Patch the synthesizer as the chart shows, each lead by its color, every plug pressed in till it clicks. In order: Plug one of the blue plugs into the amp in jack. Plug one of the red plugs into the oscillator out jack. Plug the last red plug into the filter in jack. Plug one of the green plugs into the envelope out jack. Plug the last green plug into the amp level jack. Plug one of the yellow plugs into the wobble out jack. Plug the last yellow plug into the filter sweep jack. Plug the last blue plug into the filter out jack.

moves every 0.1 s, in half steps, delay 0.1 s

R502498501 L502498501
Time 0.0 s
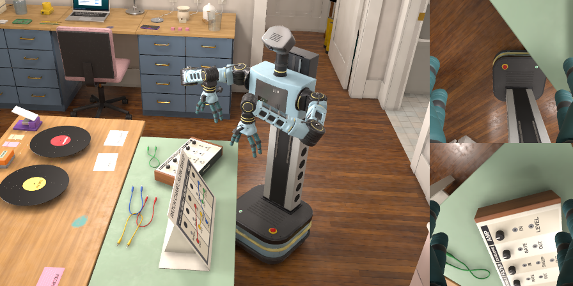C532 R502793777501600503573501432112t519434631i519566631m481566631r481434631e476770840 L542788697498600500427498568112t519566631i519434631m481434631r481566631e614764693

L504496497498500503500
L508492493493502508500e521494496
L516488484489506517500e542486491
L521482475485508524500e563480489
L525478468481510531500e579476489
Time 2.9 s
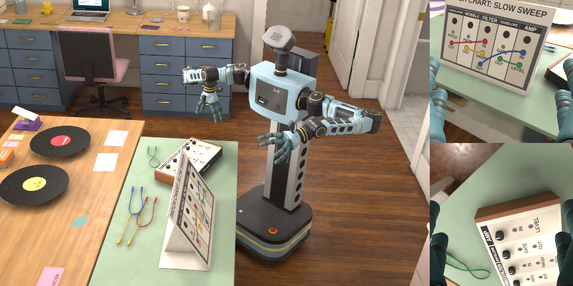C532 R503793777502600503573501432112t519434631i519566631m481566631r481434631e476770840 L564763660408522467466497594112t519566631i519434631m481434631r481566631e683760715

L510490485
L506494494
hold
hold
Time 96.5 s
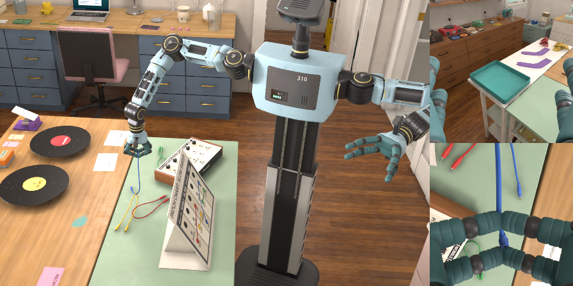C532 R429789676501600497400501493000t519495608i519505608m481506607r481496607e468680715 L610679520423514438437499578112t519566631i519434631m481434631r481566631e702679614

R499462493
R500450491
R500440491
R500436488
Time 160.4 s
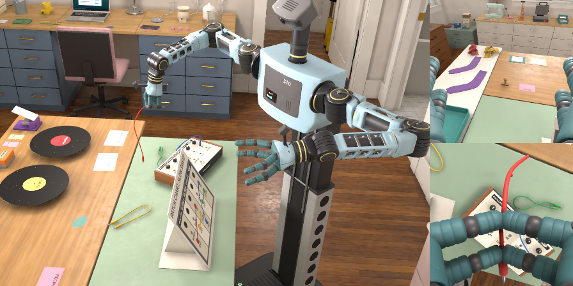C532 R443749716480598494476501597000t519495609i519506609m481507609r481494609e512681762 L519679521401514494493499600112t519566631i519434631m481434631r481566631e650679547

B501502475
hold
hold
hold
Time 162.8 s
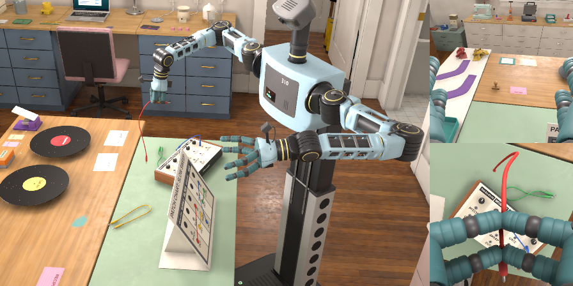C532 R445749719480598495479501598000t519495609i519506608m481507609r481494609e516681764 L515679523401514496496499600112t519566631i519434631m481434631r481566631e645679544

hold
hold
hold
hold
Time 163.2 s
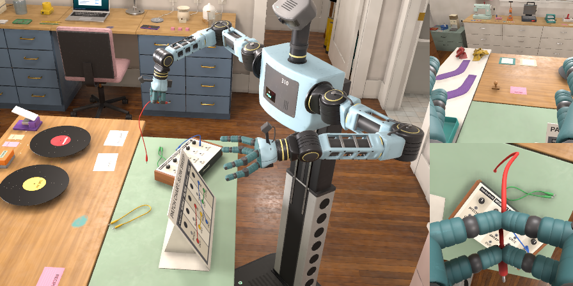C532 R445749719480598495479501598000t519495609i519506608m481507609r481494609e516681764 L515679523401514496496499600112t519566631i519434631m481434631r481566631e645679544

hold
hold
hold
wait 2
R505504496498494503500
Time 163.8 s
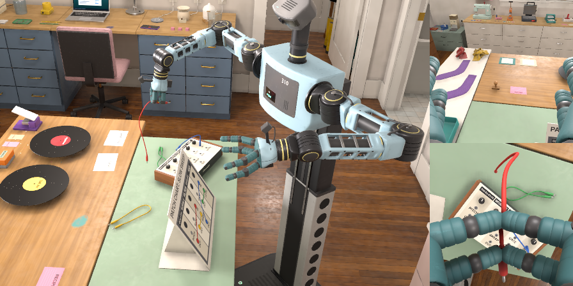C532 R445749719480598495479501598000t519495609i519506608m481507609r481494609e516681764 L515679523401514496496499600112t519566631i519434631m481434631r481566631e645679544

R512518486495482509500
R521532475488464518500
R527544464479446525500e539478517
R527546464468436533500e541466513
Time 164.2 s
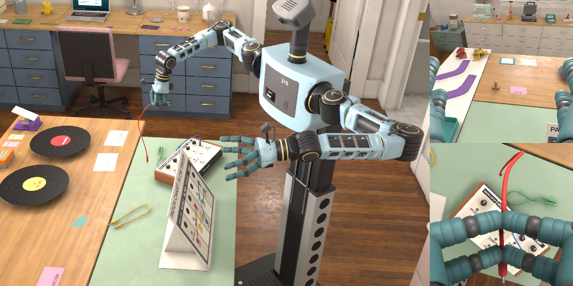C532 R447753716475596487465503594000t519495609i519506608m481506609r481494609e519680766 L515679523401514496496499600112t519566631i519434631m481434631r481566631e645679544

R519540474463436534500e537460511
R507528492461448533500e528464507
R493514508466464529500
R487506520471480523500e512480502
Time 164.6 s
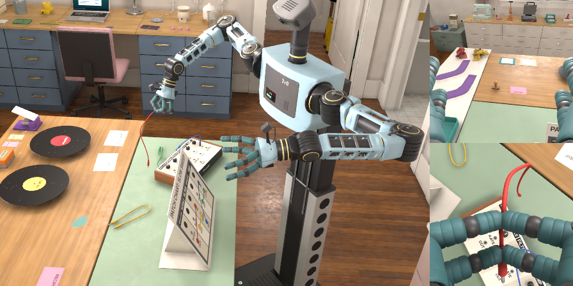C532 R448758712468586461438512577000t519495609i519506608m481506609r481494609e524675767 L515679523401514496496499600112t519566631i519434631m481434631r481566631e644679544

R486502522480490516500
R490500517
R497500510494498506500
hold
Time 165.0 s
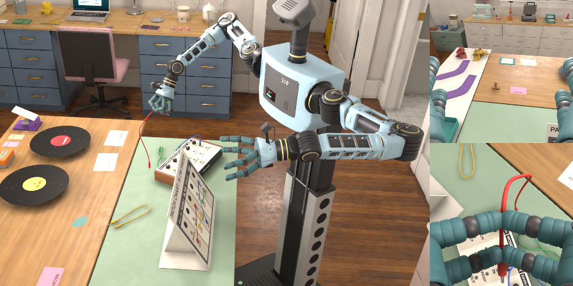C532 R446759715464580452433514573000t519495609i519507609m481506609r481494609e525674768 L515679523401514496496499600112t519566631i519434631m481434631r481566631e645679544

hold
hold
hold
hold
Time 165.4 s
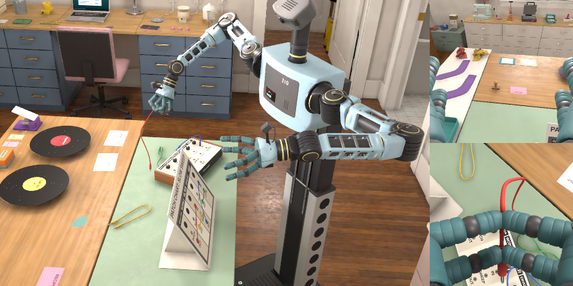C532 R446759715464580452433514573000t519495609i519507609m481506609r481494609e525674768 L515679523401514496496499600112t519566631i519434631m481434631r481566631e644679544

hold
hold
hold
hold
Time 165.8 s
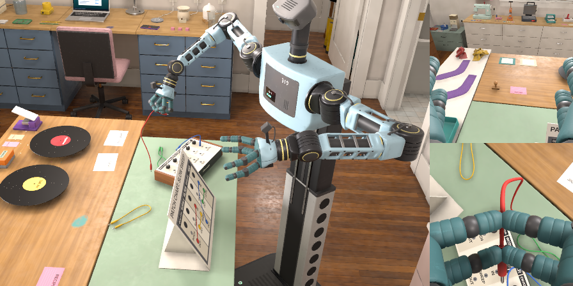C532 R446759715464580452433514573000t519495609i519507609m481506609r481494609e525674768 L515679523401514496496499600112t519566631i519434631m481434631r481566631e645679544

hold
hold
hold
hold
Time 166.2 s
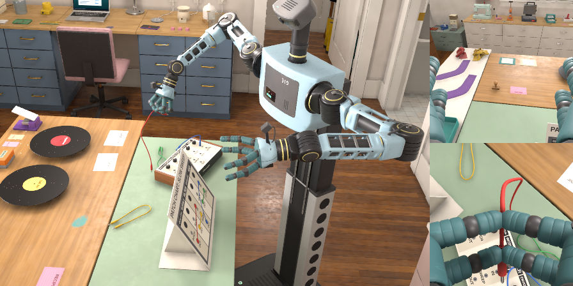C532 R446759715464580452433514573000t519495609i519507609m481506609r481494609e525674768 L515679523401514496496499600112t519566631i519434631m481434631r481566631e644679544

hold
hold
hold
hold
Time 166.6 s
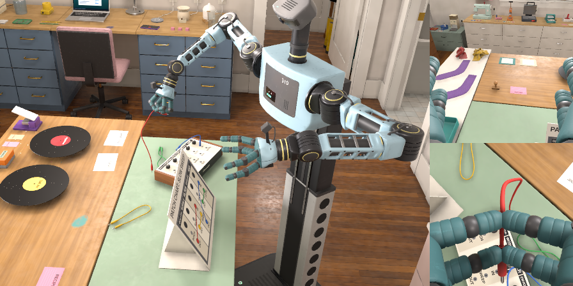C532 R446759715464580452433514573000t519495609i519507609m481506609r481494609e525674768 L515679523401514496496499600112t519566631i519434631m481434631r481566631e645679544

hold
hold
hold
hold
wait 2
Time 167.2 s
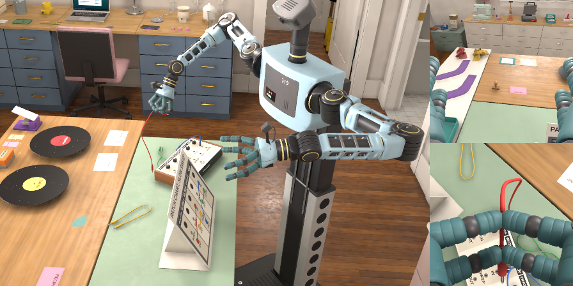C532 R446759715464580452433514573000t519495609i519507609m481506609r481494609e525674768 L515679523401514496496499600112t519566631i519434631m481434631r481566631e645679544

hold
hold
hold
hold
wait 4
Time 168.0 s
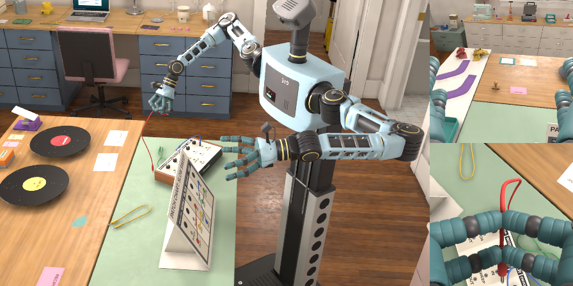C532 R446759715464580452433514573000t519495609i519507609m481506609r481494609e525674768 L515679523401514496496499600112t519566631i519434631m481434631r481566631e645679544

hold
hold
hold
hold
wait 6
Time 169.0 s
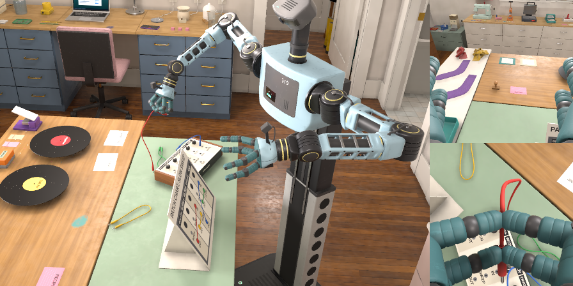C532 R446759715464580452433514573000t519495609i519507609m481506609r481494609e525674768 L515679523401514496496499600112t519566631i519434631m481434631r481566631e645679544

hold
hold
hold
hold
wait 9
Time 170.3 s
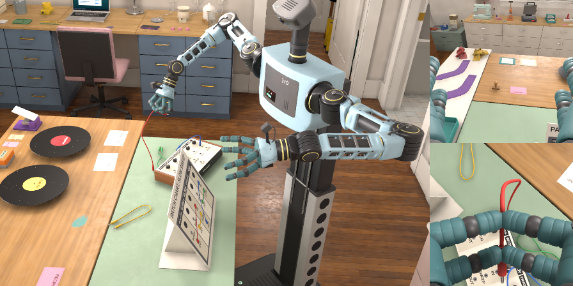C532 R446759715464580452433514573000t519495609i519507609m481506609r481494609e525674768 L515679523401514496496499600112t519566631i519434631m481434631r481566631e644679544

R499500497499500502500
R497502489497502505500e490494494
R492504477495504509500
R489506466493506512500e476486489
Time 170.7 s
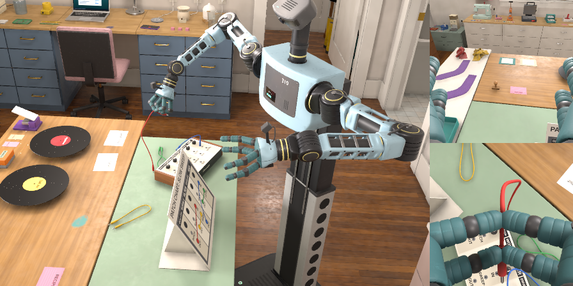C532 R445759713462579451433514573000t519495609i519507609m481506609r481494609e524673767 L515679523401514496496499600112t519566631i519434631m481434631r481566631e644679544

R487506461492508514500e471484486
R489506462491508516500e468478484
R492508466491510516500
R495508472494510515500e464474478
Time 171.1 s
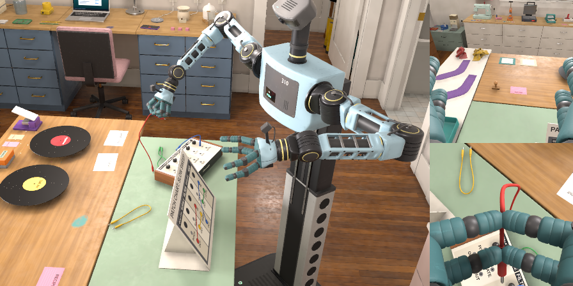C532 R443760707453573450436511576000t519495609i519507609m481506609r481494609e520671765 L515679523401514496496499600112t519566631i519434631m481434631r481566631e645679544

R497508473493510517500
R498508474492514518500e467482477
R499514472489522524500
R505524482490534531500e481528497
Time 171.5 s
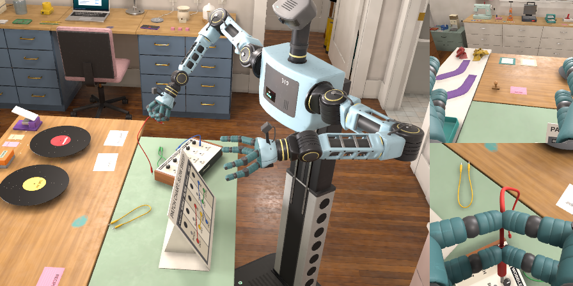C532 R442761703445566450440510579000t519495609i519507609m481506609r481494609e514668762 L515679523401514496496499600112t519566631i519434631m481434631r481566631e645679544

R514530499492542535500
R524530515494546536500e484540500
R528526527496544532500
R530522533496538528500e480530491
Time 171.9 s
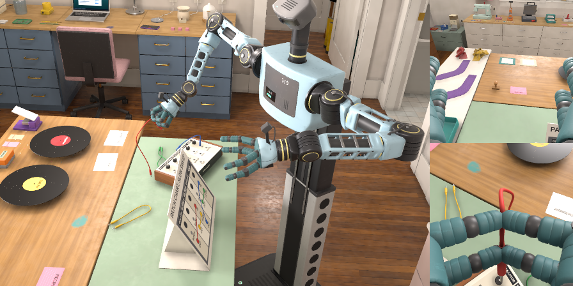C532 R443766704424553462457504590000t519495609i519507609m481506609r481494609e512673762 L515679523401514496496499600112t519566631i519434631m481434631r481566631e645678544

R528516532496532523500r500514488
R524512527497524517500
hold
hold
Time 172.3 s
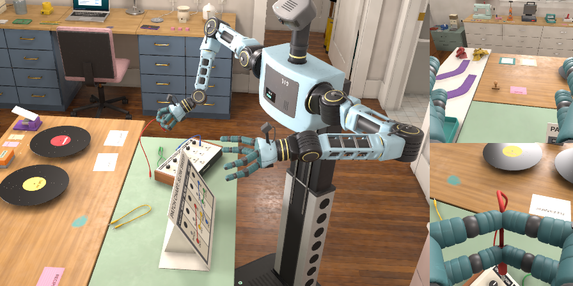C532 R446768708415545473471502596000t519495609i519507609m481506609r481494608e510676761 L515679523401514496496499600112t519566631i519434631m481434631r481566631e644679544

hold
hold
hold
hold
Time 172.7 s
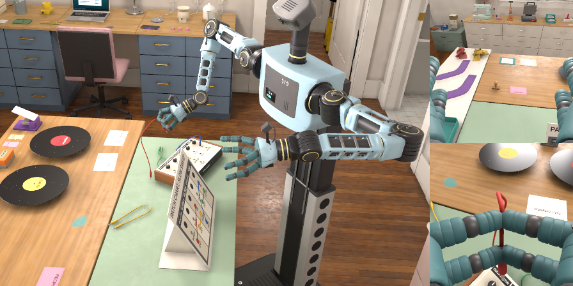C532 R447768709414544474472501596000t519495609i519507609m481506609r481494608e510677761 L515679523401514496496499600112t519566631i519434631m481434631r481566631e644679544

R502498501
hold
hold
hold
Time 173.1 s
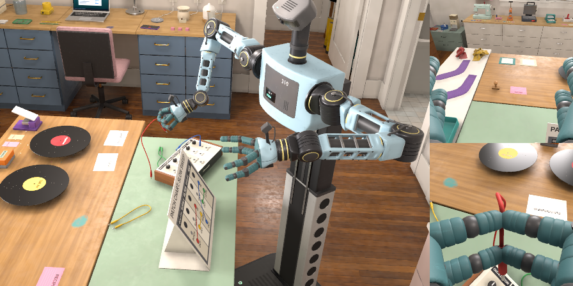C532 R447768709414544474472501596000t519495609i519507609m481506609r481494608e510677761 L515679523401514496496499600112t519566631i519434631m481434631r481566631e644679544

hold
hold
hold
hold
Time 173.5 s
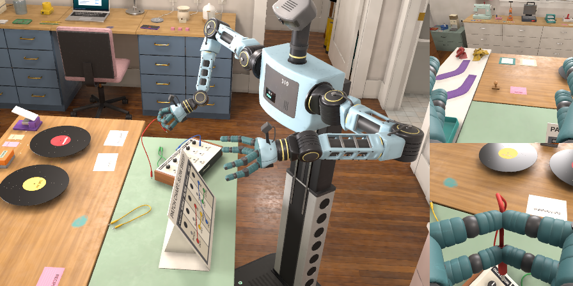C532 R447768709414544474472501596000t519495609i519507609m481506609r481494608e510677761 L515679523401514496496499600112t519566631i519434631m481434631r481566631e644679544

hold
hold
hold
hold
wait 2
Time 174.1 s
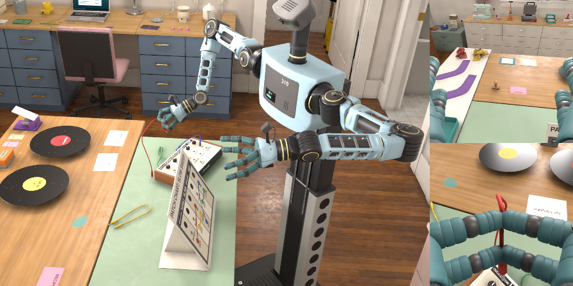C532 R447768709414544474472501596000t519495609i519507609m481506609r481494608e510677761 L515679523401514496496499600112t519566631i519434631m481434631r481566631e644679544

hold
R501510503499502502500
R501522503499502506500
R498540503498502512500
R496552503496500516500
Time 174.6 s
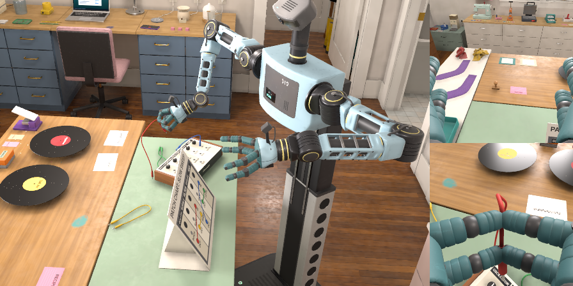C532 R446770709413542474472501596000t519495609i519507609m481506609r481494608e510681761 L515679523401514496496499600112t519566631i519434631m481434631r481566631e644679544

R495562502495500518500
R497566501495500518500
R512564495495504518500
R525560489497506517500
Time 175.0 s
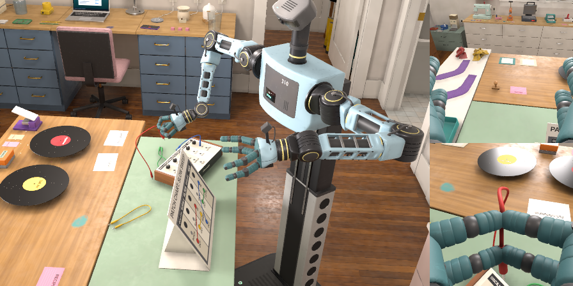C532 R445780709409533474472501596000t519495609i519507609m481504608r481497607e510694760 L515679523401514496496499600112t519566631i519434631m481434631r481566631e644679544

R536554484497508517500
R544550479497510517500t500509493i500486489m500489491r500510492
R547550478496510516500t500506495i500490493m500493494r500506496
R549548477495512518500t500505496i500492494m500495496r500504497
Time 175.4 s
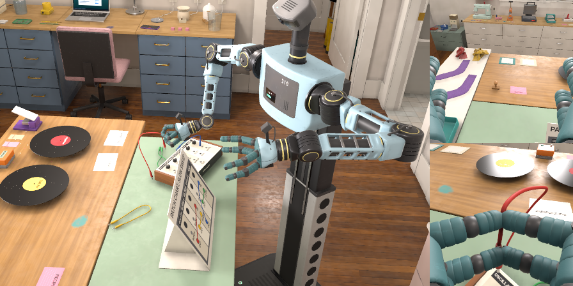C532 R451788706406524477477501597000t519495609i519507609m481505608r481496607e513707758 L515679523401514496496499600112t519566631i519434631m481434631r481566631e644679544

R550544475497514519500i500492494
R553540474498520520500
R555534471498524520500
R558532470498528520500
